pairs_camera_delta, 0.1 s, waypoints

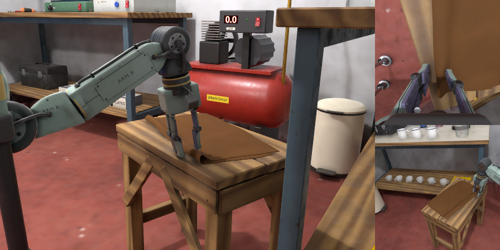R 0 47 863, 16 92 36, 90 -28 33, 38. Camera 808, 0 -96 -30

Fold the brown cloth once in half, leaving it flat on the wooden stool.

position x=+0 y=+0 z=+0 rotation rx=+0.0 ry=+0.1 rz=-0.1 grip=-8
